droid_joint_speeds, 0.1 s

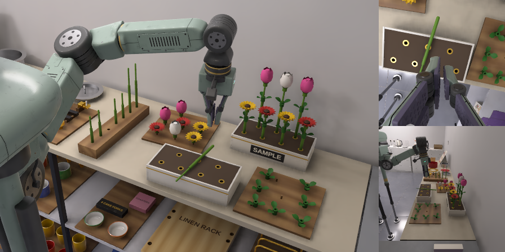R joints -10 115 77 91 71 102 88, 634 -319 222, 12 1 -99, 12 -99 0, 4. Torso joints 603. Base. Camera -257 -557 799, 79 27 -55, 35 -94 4

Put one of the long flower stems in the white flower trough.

[-0.26, -0.35, 0.00, 0.38, 0.03, -0.14, 0.50, 0.89, 0.000, 0.000, 0.000, 0.00]
